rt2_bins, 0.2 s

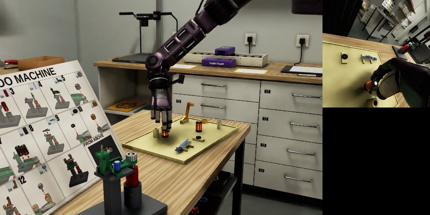R 355 -355 49, 0 0 -100, -5 100 0, 14, tips 13 25 104, 20 51 105, 5 52 105, -8 34 54, -18 33 49. Base. Camera 435 683 402, -6 -96 -27, -100 7 0

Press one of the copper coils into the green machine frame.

0 128 128 131 128 128 128 255 128 128 128 128 128 128 128 128 128 128 128 127 129 128 127 128 128 128
